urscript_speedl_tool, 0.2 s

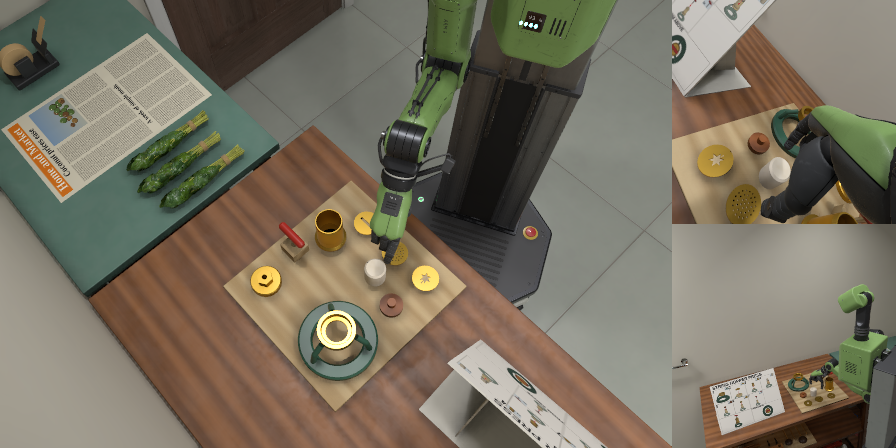R 66 1138 515, 0 100 -1, -33 -1 -94, 47, tips 15 5 124, 15 90 125, 6 44 74, -10 40 66. Camera 1271, -4 90 44, 100 4 0

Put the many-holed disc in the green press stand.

speedl(in_tool([-0.008, -0.079, 0.114, 0.03, -0.01, -0.02]), a=5)
rq_move(131)
set_thumb([0.000, 0.000, 0.000])
set_index([0.000, 0.000, 0.000])
set_middle([0.000, 0.000, 0.000])
set_ring([0.000, 0.000, 0.000])
